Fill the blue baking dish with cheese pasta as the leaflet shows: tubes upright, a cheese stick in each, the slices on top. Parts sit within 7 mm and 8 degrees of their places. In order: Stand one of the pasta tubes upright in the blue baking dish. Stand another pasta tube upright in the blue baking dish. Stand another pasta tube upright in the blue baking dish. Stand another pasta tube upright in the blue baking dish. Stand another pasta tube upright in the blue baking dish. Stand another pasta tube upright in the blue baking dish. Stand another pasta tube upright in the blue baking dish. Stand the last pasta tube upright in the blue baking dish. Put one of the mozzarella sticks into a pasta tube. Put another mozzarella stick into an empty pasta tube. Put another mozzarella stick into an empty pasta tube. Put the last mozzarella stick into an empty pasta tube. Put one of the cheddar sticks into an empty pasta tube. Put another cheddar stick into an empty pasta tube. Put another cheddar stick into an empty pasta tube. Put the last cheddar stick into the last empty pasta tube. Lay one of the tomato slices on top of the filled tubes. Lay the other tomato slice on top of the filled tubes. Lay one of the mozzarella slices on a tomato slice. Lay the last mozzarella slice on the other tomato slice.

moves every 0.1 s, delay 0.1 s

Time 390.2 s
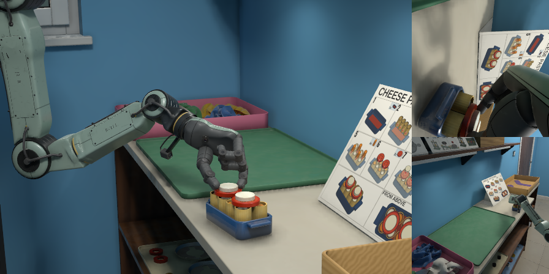C513 R509602584512550414599502515020t518528649i520581651m508553582r486549573e394600641

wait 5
Rt501505499i501495499
Rt500502500i500498500
Rt500499500i500501500
hold
Rt500499500i500501500
Rt500499500i500501500
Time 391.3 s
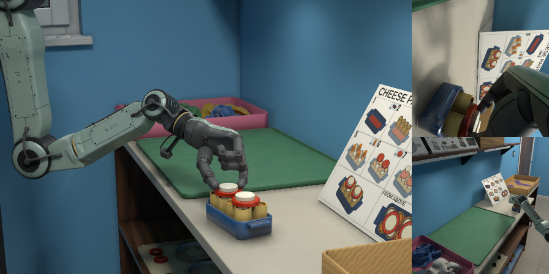C513 R509602584512550414599502515023t518526649i520583651m508553582r486549573e394600641

Rt500497500i500503500
Rt500494500i499509500m500500502r500500502
Rt501493500i499513499r500499504
Rt501496500i499511499m500500503r500499505
Rt501500500i500503499m500499505r500499504
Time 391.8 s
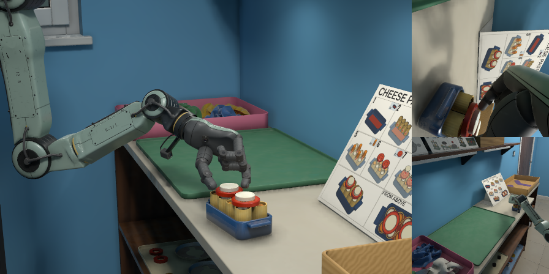C513 R509602584512550414599502515034t519520649i519593650m508553584r487549576e394600641

Ri500498500m500499505r500500503
Ri500496500
hold
hold
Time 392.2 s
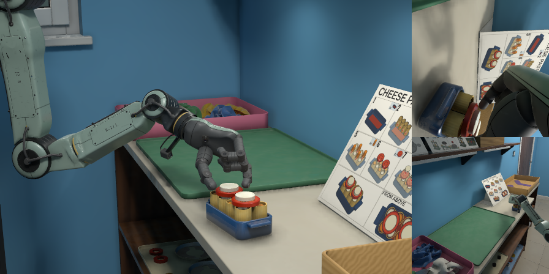C513 R509602584512550414599502515032t519521649i519592650m508552589r487548579e394600641

hold
R500494500t500496499i500503500
R500488500t500493499i500506500
R501481500t500494500i500506500m500500501
R501476500
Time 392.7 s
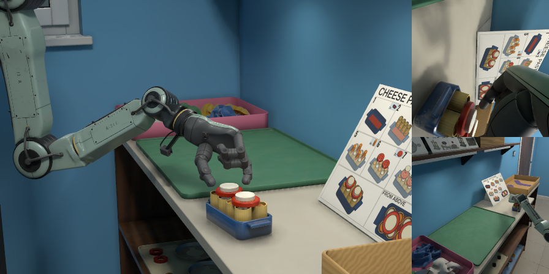C513 R509599584512550414599502515037t519517648i519595650m508552589r487548579e395600641

R499473501504501500500
R498473502508502501500
R497474503511503501500
R497476504512504501500
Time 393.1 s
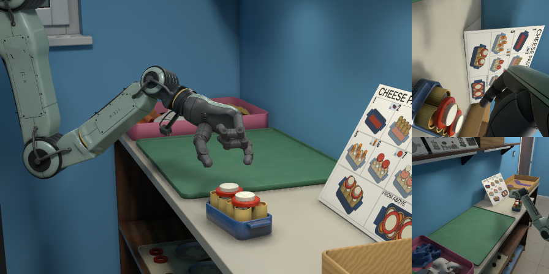C513 R508588584511555417599501514042t519514649i519598650m508552590r487548579e402600639

R496478504512504502500
R497480504512503502500
R498483503510503501500
R498486502509503501500
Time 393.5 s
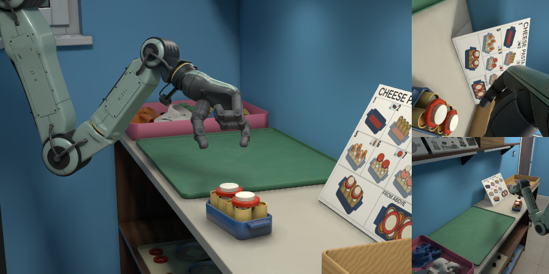C513 R507579587506569428599502510042t519514649i519598650m508552590r487548579e415597636

R498489502507502501500
R498490502506501501500
R499493501505501500500
R500495500503501500500
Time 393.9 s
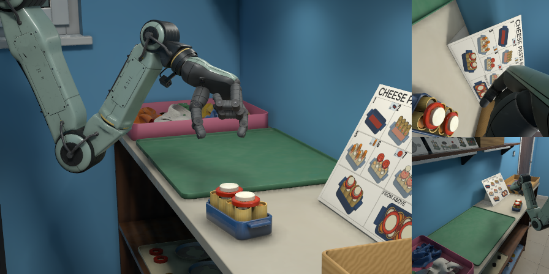C513 R505574588503577436600502507042t519514649i519598650m508552590r487548579e423595632

R499497500
hold
hold
hold
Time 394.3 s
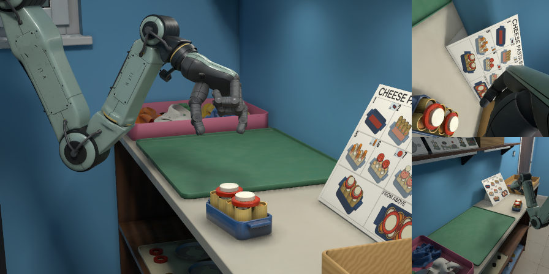C513 R505572588503578438600502507042t519514649i519598650m508552590r487548579e425594631

hold
hold
hold
hold
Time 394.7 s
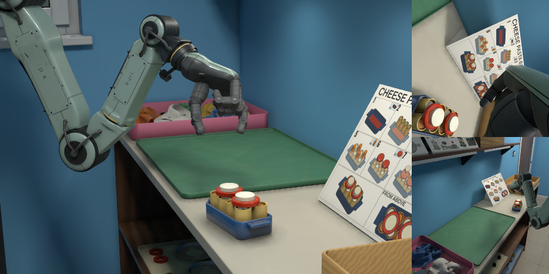C513 R505572588503578438600502507042t519514649i519598650m508552590r487548579e425594631

hold
hold
hold
hold
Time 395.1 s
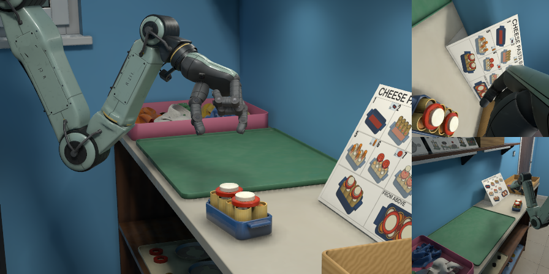C513 R505572588503578438600502507042t519514649i519598650m508552590r487548579e425594631

done
